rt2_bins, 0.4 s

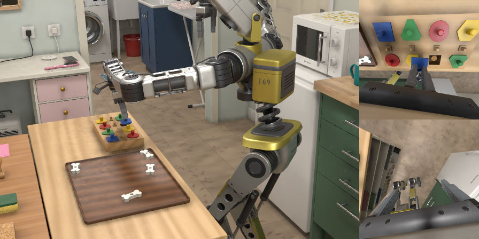R 378 -278 346, 0 0 -100, 0 -100 0, 110. L 471 233 94, -14 -10 -98, 62 -78 -1, 12. Base. Camera -745 1698 800, 51 -78 -36, -84 -54 -3

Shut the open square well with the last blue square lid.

0 128 128 128 128 128 128 0 151 106 127 127 129 132 255 128 128 128
